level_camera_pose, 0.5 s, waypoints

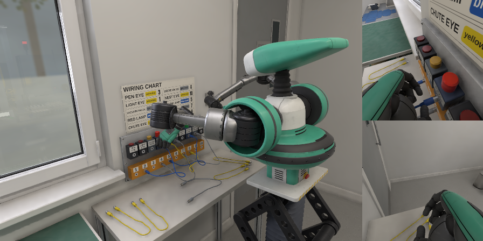R 237 384 1276, -6 85 53, 99 0 10, 10, tips 17 29 106, 17 65 108, 6 43 74, -10 40 66, -21 39 59. L -116 452 1139, -21 88 43, 74 -14 66, 10, tips 17 -29 106, 17 -65 108, 6 -43 74, -10 -40 66, -21 -39 59. Base. Camera 666, -1 27 96, 100 5 0
R559596569494585553599500510010t500500500i500500500m500500500r500500500l500500500 L471613535479588543574486566010t500500500i500500500m500500500r500500500l500500500 B500500500

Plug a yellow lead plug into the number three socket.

R559596569494585553599500510012 L456610503471585545577492563011t500501500
